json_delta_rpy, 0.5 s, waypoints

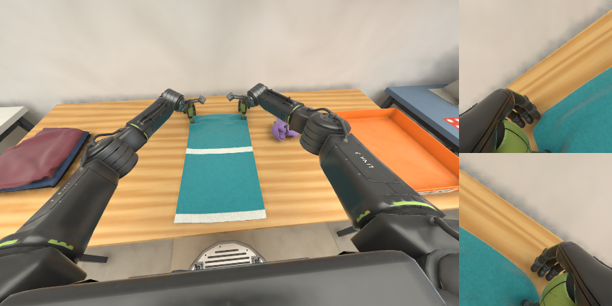R 746 -128 24, 11 9 -99, 99 1 11, 43, tips 15 17 124, 21 75 125, 4 75 125, -13 76 122, -27 78 109. L 739 124 21, 10 -7 -99, -99 2 -10, 48, tips 15 -13 124, 21 -75 125, 4 -76 125, -13 -76 121, -28 -78 109. Base. Head -5 52. Camera 100 -7 528, 61 -5 -79, -9 -100 0

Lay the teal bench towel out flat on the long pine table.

{"right": {"position": {"x": -13.4, "y": -5.8, "z": 61.4}, "rotation": {"roll": -0.3, "pitch": 0.1, "yaw": 0.0}, "thumb": {"thumb_x": 0.0, "thumb_y": 0.4, "thumb_z": 0.0}, "index": {"index_x": 0.0, "index_y": 0.2, "index_z": 0.0}, "middle": {"middle_x": 0.0, "middle_y": 0.1, "middle_z": 0.0}, "ring": {"ring_x": 0.0, "ring_y": 0.1, "ring_z": 0.0}, "little": {"little_x": -0.1, "little_y": 1.3, "little_z": 0.0}}, "left": {"position": {"x": -12.3, "y": 5.6, "z": 61.2}, "rotation": {"roll": 0.0, "pitch": 0.1, "yaw": 0.5}, "grip": 0.45, "thumb": {"thumb_x": 0.0, "thumb_y": -5.2, "thumb_z": 0.5}, "index": {"index_x": 0.0, "index_y": -1.3, "index_z": 0.0}, "middle": {"middle_x": 0.0, "middle_y": -0.1, "middle_z": 0.0}, "ring": {"ring_x": 0.0, "ring_y": -0.7, "ring_z": 0.0}, "little": {"little_x": -0.1, "little_y": -0.6, "little_z": 0.0}}, "base": {"forward": -0.2, "left": 0.0, "turn_left": 0.0}}
